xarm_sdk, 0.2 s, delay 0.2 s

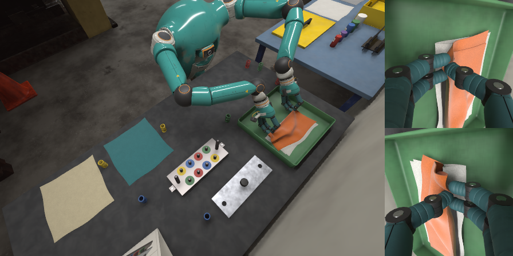R 701 -89 40, 63 1 -78, -78 -1 -63, 0, tips 0 -3 141, 12 8 145, -12 7 145. L 695 103 37, 62 1 -78, 78 1 63, 0, tips 0 3 142, 12 -6 144, -12 -8 145. Base. Camera 802 -612 777, -42 30 -86, 64 76 -5
right.set_servo_cartesian([701.2, -89.0, 40.4, -141.3, 0.3, -89.0])
right.set_gripper_position(0)
right.move_thumb(0.0, -2.9, 140.7)
right.move_index(11.5, 7.7, 144.6)
right.move_middle(-11.5, 6.7, 144.6)
left.set_servo_cartesian([695.4, 102.8, 36.8, 141.3, -0.2, 91.0])
left.set_gripper_position(0)
left.move_thumb(0.0, 3.1, 141.7)
left.move_index(11.5, -6.4, 144.4)
left.move_middle(-11.5, -7.8, 145.0)
base.move(0.0, 0.0, 0.0)

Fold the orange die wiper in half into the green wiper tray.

right.set_servo_cartesian([697.1, -89.3, 33.4, -142.0, 0.2, -89.0])
right.move_thumb(0.0, 14.8, 129.6)
right.move_index(11.5, -10.5, 135.4)
right.move_middle(-11.5, -10.0, 136.2)
left.set_servo_cartesian([691.7, 102.8, 31.7, 141.8, -0.2, 91.0])
left.set_gripper_position(4)
left.move_thumb(0.0, -16.6, 129.4)
left.move_index(11.5, 10.2, 136.0)
left.move_middle(-11.5, 11.1, 135.6)
base.move(-0.1, -0.1, 0.0)
